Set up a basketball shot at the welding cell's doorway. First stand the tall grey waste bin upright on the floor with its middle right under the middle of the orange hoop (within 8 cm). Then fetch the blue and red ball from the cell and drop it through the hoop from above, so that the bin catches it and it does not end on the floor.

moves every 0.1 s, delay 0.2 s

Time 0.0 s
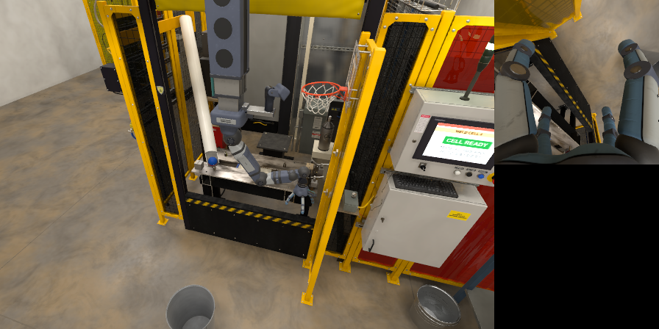C537 R586807557502600498400502496150t500414647i586500647m500586647r414500647e521764565

hold
R501506503500498498500
R502516508499495495500
R501525514499493492500
R501530518499491489500
R499531521499490487500
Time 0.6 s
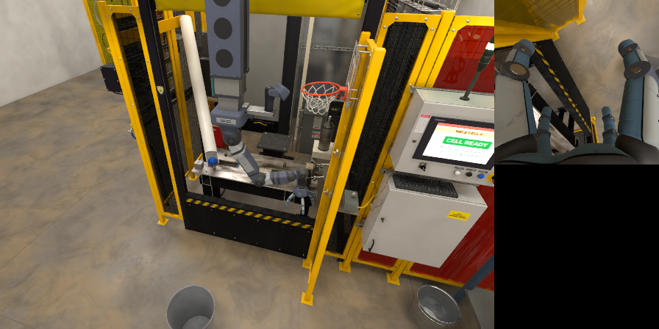C537 R586811559507600498401507491150t500414647i586500647m500586647r414500647e518765566

R498530524499489487500
R496529525500488487500
R493527527501488486500
R489524530502489486500
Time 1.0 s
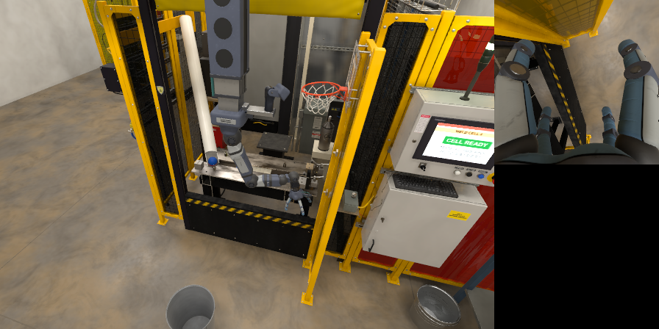C537 R587824568525597499406524476150t500414647i586500647m500586647r414500647e506771569

R487520531503489486500
R485517530504488486500
R481515531504488487500
R478511531505489487500
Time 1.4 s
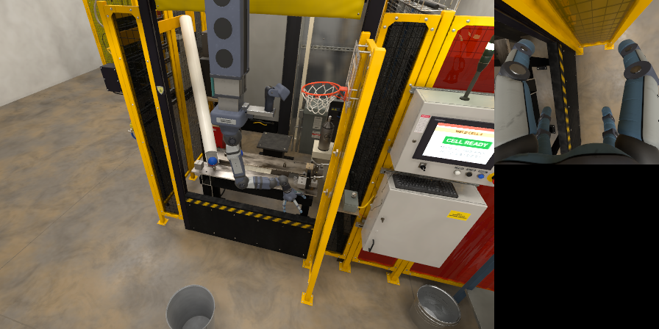C537 R582834581544590508418543462150t500414647i586500647m500586647r414500647e490775571

R475508531506489486500
R472505530506489487500
R469502530507490487500
R468499528507491488500
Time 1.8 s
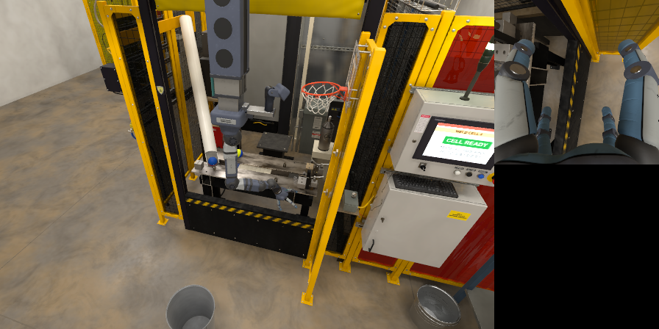C537 R573838595558579522436560453150t500414647i586500647m500586647r414500647e474776570

R466497525507491489500
R471494521507492490500
R475494515506494492500
R484495510504496495500
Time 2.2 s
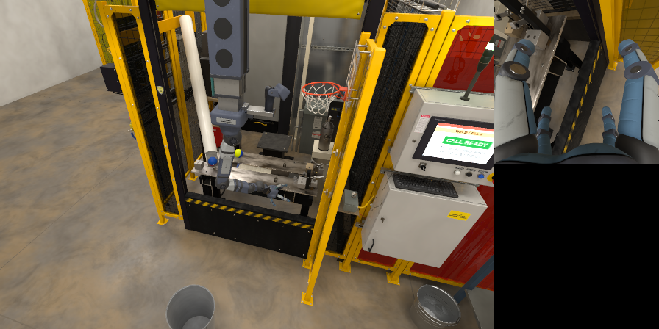C537 R561837606565567536452573452150t500414647i586500647m500586647r414500647e459774567

hold
hold
hold
hold
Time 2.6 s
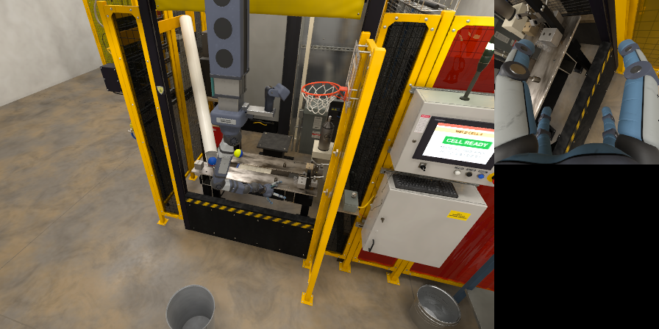C537 R553835611568559544461579454150t500414647i586500647m500586647r414500647e452772566

B500499498
B498497494
B496494488
B495490481
B494487474
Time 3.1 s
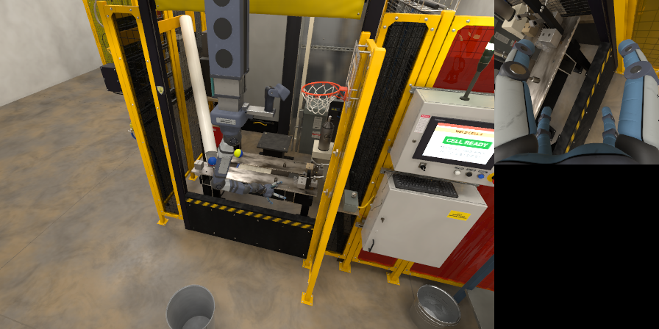C537 R554835610568559543460579454150t500414647i586500647m500586647r414500647e452772566

B492484469
B489481463
B488478457
B486476452
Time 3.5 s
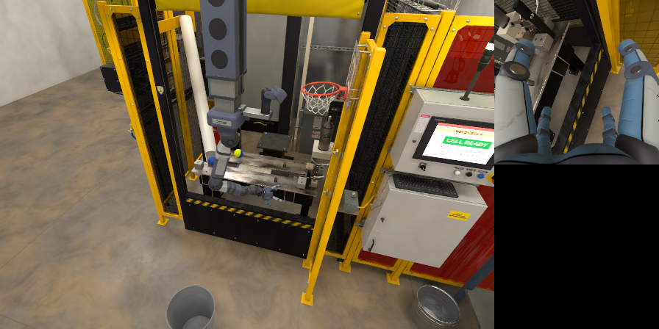C537 R552835602571559539458579456150t500414647i586500647m500586647r414500647e448772563

B485474447
B483471442
B482469438
B481467434
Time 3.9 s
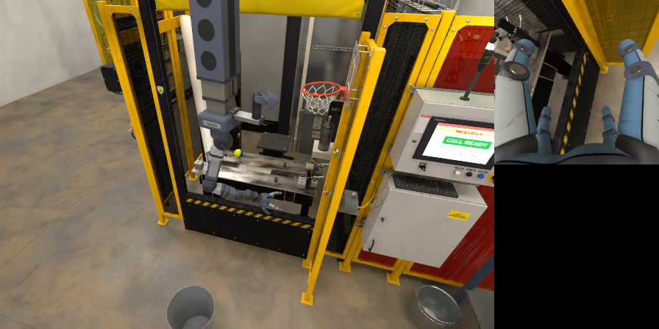C537 R547835581576559528451579464150t500414647i586500647m500586647r414500647e438772559

B480465430
B479464427
B477463424
B476461421
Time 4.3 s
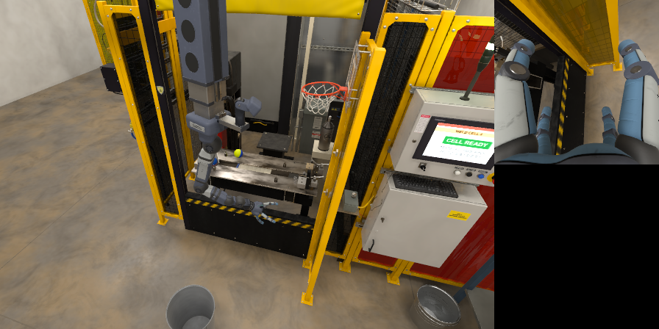C537 R537835558579559514446579473150t500414647i586500647m500586647r414500647e424772556

B476460419
B476460418
B475459417
B475459417
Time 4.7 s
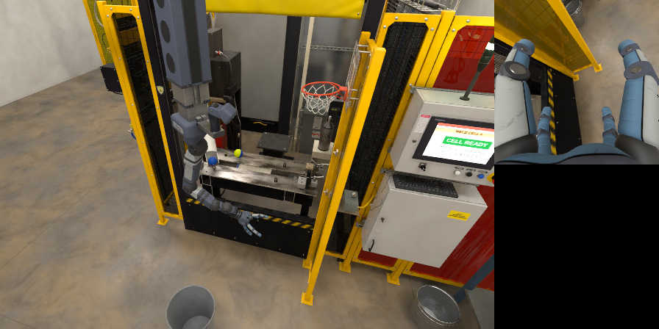C537 R514835529580559492440579488150t500414647i586500647m500586647r414500647e407772556

B475459416
B475459416
B476459417
B476460419
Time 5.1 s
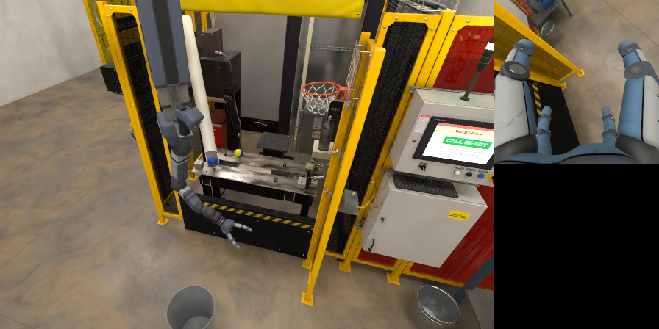C537 R486835507576559472439579504150t500414647i586500647m500586647r414500647e390772561

B477461421
B477462423
R500500500 B478463426
B479465429
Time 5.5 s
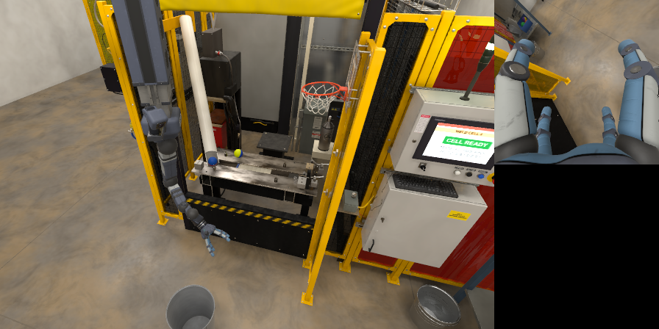C537 R454835493566559454442579519150t500414647i586500647m500586647r414500647e374772570

B480467432
B482468436
B483470441
B485473446
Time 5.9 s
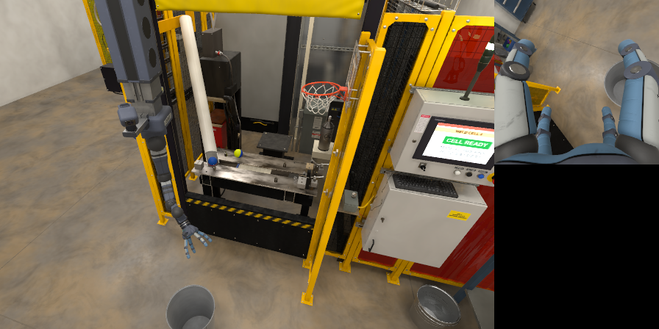C537 R428835489556559442447579530150t500414647i586500647m500586647r414500647e363772580

B486475450
B487478455
B489480461
B491483467
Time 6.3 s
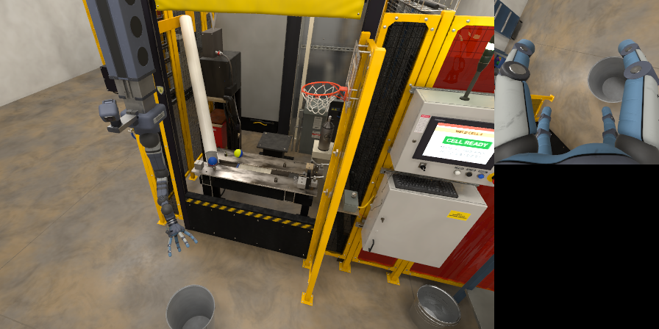C537 R401835489544559432454579539150t500414647i586500647m500586647r414500647e356772590

B493486473
B494490479
B496493485
B498495491
